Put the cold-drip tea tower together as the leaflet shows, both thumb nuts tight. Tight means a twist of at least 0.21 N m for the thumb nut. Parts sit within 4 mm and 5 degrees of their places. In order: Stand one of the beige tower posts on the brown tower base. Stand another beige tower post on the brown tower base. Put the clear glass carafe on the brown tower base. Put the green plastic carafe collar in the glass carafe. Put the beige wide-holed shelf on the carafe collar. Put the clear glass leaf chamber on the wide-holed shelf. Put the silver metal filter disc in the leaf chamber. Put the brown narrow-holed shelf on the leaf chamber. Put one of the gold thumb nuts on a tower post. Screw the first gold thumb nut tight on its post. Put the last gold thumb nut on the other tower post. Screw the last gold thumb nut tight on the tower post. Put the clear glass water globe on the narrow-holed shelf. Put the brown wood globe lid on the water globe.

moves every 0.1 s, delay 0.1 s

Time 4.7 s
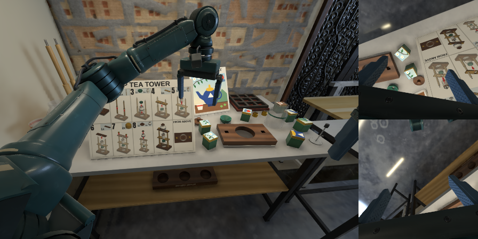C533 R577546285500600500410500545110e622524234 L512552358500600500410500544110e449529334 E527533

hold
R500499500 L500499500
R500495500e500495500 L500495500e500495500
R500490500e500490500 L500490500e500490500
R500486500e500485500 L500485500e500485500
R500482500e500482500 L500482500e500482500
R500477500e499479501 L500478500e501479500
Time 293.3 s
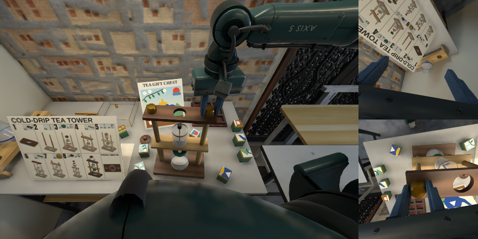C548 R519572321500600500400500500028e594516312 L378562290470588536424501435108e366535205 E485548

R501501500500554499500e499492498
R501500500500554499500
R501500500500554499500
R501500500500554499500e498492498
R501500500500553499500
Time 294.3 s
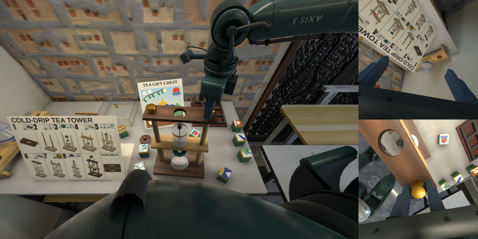C548 R519572321500600500536500593028e593508310 L378562290470588536424501435108e366535205 E485548

R501501500500554500500
R501501500500554500500
R501501500500553500500e497490496
R501501500500553500500
R501500500500553499500
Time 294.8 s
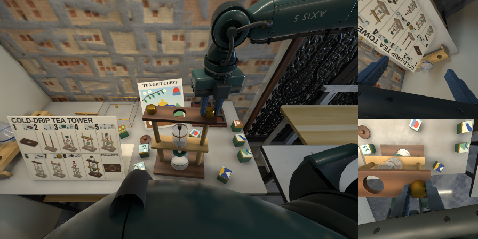C548 R519572321500600500600500507028e592504308 L378562290470588536424501435108e366535205 E485548

R501500500500554499500e496490496
R500500500500554500500
R500500500500551499500
R500500500500547499500e494488496
R500500500500539500500
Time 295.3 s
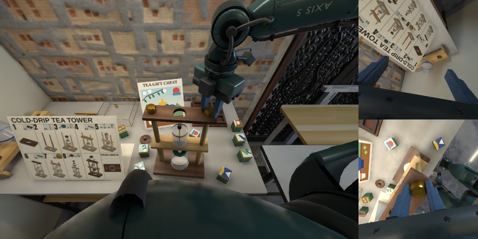C548 R519572321500600500559500420028e591499306 L378562290470588536424501435108e366535205 E485548

R500500500500529500500
R500500500500516500500
hold
R500500500500501500500
hold
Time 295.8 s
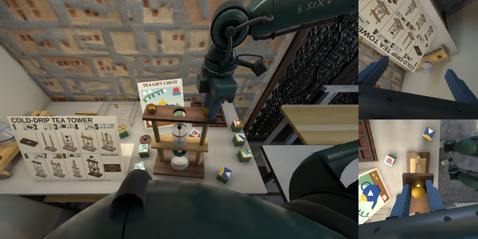C548 R520572321500600500518500402028e589496304 L378562290470588536424501435108e366535205 E485548

hold
R500500500500500500514
R500500500500500500511
hold
hold
